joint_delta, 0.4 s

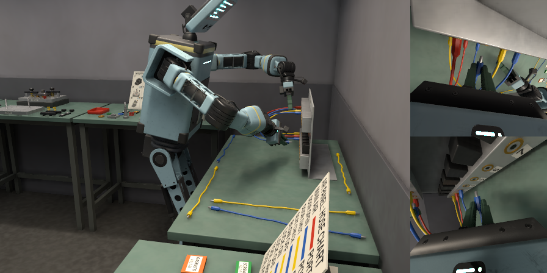R joints 73 39 -93 105 -151 27 -73, 490 -36 89, 50 65 -57, 0 -66 -75, 12. L joints 102 42 -95 98 -84 63 -125, 511 138 215, 15 -38 -91, -2 -93 38, 12. Torso joints 503. Base. Camera 494 -1781 577, -21 94 -26, 98 21 -1

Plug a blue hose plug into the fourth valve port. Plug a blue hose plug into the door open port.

R486422514439489519505488 L495470510432517511458488 B500500500
